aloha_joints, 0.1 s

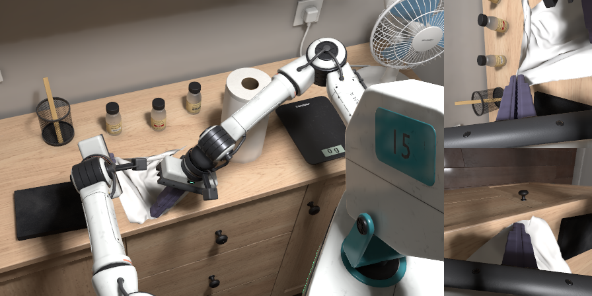R joints 105 47 -117 113 -107 48 -49, 519 -143 857, 41 26 -87, 74 47 49, 0. L joints 91 0 -91 49 -72 46 -93, 648 -161 952, 30 -65 -70, -59 45 -67, 2. Torso joints 305. Camera 176 516 1962, 19 -62 -76, -92 -39 9
[1.581, -0.002, -1.583, 0.851, -1.265, 0.811, -1.618, 0.01, 1.824, 0.822, -2.038, 1.978, -1.860, 0.832, -0.850, 0.00, 0.305]

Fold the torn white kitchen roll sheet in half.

[1.583, -0.011, -1.581, 0.838, -1.265, 0.812, -1.620, 0.02, 1.822, 0.821, -2.038, 1.976, -1.857, 0.830, -0.853, 0.00, 0.305]
